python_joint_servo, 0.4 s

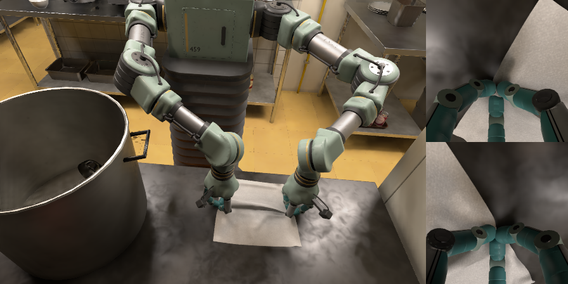R joints 89 -7 -118 64 -100 76 19, 524 84 12, 1 0 -100, -88 -48 -1, 0, tips 0 -10 143, 5 3 141, -5 3 141. L joints 83 46 -102 90 -121 86 -9, 526 295 16, 1 0 -100, 87 -49 1, 4, tips 0 9 147, 9 -5 147, -9 -6 147. Torso joints 445. Camera 960 82 693, -72 -4 -70, -9 100 3
right.servo_j([1.558, -0.124, -2.056, 1.120, -1.739, 1.326, 0.334])
right.gripper.move(0.000)
right.move_thumb(0.000, -0.010, 0.143)
right.move_index(0.005, 0.003, 0.141)
right.move_middle(-0.005, 0.003, 0.141)
left.servo_j([1.446, 0.805, -1.786, 1.567, -2.106, 1.495, -0.153])
left.gripper.move(0.004)
left.move_thumb(0.000, 0.009, 0.147)
left.move_index(0.009, -0.005, 0.147)
left.move_middle(-0.009, -0.006, 0.147)
torso.move(0.445)

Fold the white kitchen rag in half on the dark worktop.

right.servo_j([1.550, -0.131, -2.056, 1.105, -1.736, 1.328, 0.325])
right.gripper.move(0.021)
right.move_thumb(0.000, 0.011, 0.129)
right.move_index(-0.019, -0.010, 0.120)
right.move_middle(0.019, -0.011, 0.121)
left.servo_j([1.441, 0.799, -1.788, 1.564, -2.105, 1.493, -0.151])
left.gripper.move(0.000)
left.move_thumb(0.000, -0.002, 0.143)
left.move_index(-0.004, 0.002, 0.141)
left.move_middle(0.001, 0.000, 0.141)
